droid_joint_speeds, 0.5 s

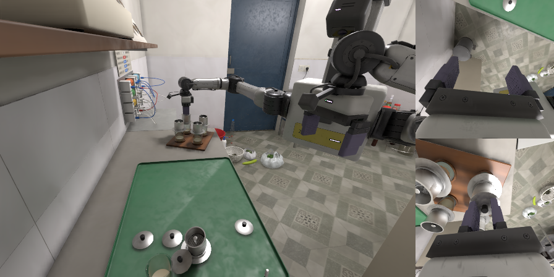R joints 84 120 -82 94 -87 93 -167, 157 -744 961, 0 0 -100, -63 -78 0, 25. L joints 110 25 -80 96 111 -106 44, 475 71 1153, 0 0 -100, -52 -86 0, 94. Torso joints 239. Base. Camera 940 123 1329, -68 -59 -43, -66 75 2

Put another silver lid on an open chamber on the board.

[-0.03, -0.03, 0.27, 0.13, 0.05, 0.23, 0.17, 0.73, 0.00, 0.00, 0.00, 0.00, 0.00, 0.00, 0.00, 0.00, 0.000, 0.000, 0.000, 0.000]
